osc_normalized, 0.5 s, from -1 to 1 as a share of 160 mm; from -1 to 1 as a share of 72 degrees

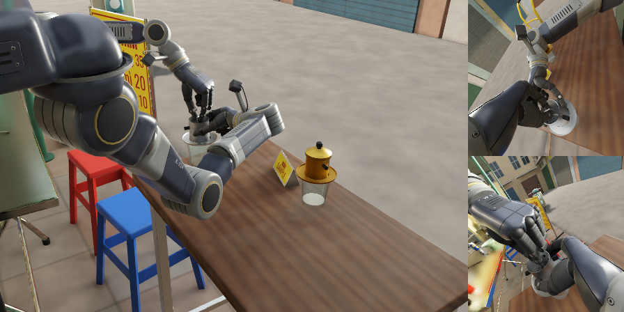R 530 133 937, -55 69 -47, 78 63 0, 49, tips 16 15 124, 24 79 126, 7 79 126, -10 43 56, -22 42 51. L 526 138 972, 1 0 -100, -45 89 0, 0, tips 15 -40 124, 17 -55 126, 6 -44 69, -10 -40 61, -21 -40 56. Base. Camera -131 -725 1437, 59 65 -48, 74 -67 0

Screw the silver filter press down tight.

[0.000, 0.002, 0.000, 0.000, 0.000, 0.000, 0.28, 0.000, 0.000, 0.000, 0.000, 0.000, 0.000, 0.000, 0.000, 0.000, 0.000, 0.000, 0.000, 0.000, 0.000, 0.000, -0.003, -0.001, 0.004, 0.000, 0.006, -0.774, 1.00, 0.006, -0.032, -0.012, 0.007, 0.038, -0.018, 0.000, -0.001, -0.024, 0.000, -0.004, -0.009, -0.005, -0.005, -0.017, 0.000, 0.000, 0.000]
